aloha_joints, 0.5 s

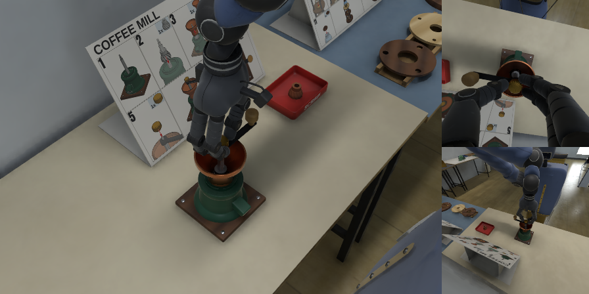R joints 134 21 -101 128 -67 35 100, 501 28 211, 0 0 -100, -17 98 0, 22, tips 0 -25 177, 15 15 177, -15 24 178. Torso joints 494. Camera 103 434 873, 45 -46 -77, -71 -70 0
[2.338, 0.362, -1.768, 2.231, -1.174, 0.609, 1.746, 0.15, 0.000, -0.025, 0.177, 0.015, 0.015, 0.177, -0.015, 0.024, 0.178, 0.494]

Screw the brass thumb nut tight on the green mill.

[2.338, 0.363, -1.768, 2.231, -1.174, 0.609, 1.744, 0.28, 0.000, -0.033, 0.176, 0.015, 0.032, 0.178, -0.015, 0.031, 0.178, 0.494]
